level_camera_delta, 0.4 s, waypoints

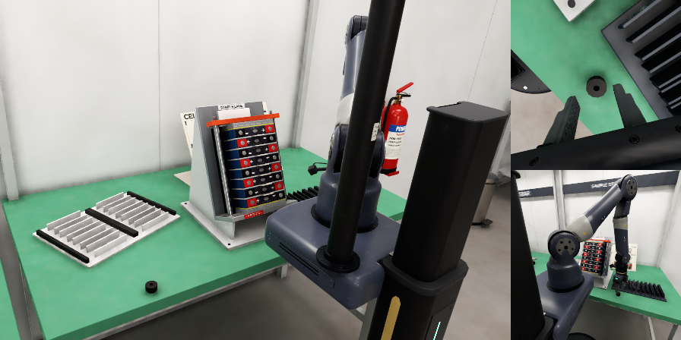R 309 648 1222, 0 100 0, -27 0 96, 46. Base. Camera 704, 3 40 92, 100 -8 0

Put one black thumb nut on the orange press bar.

R499502501500498500503 B500500500
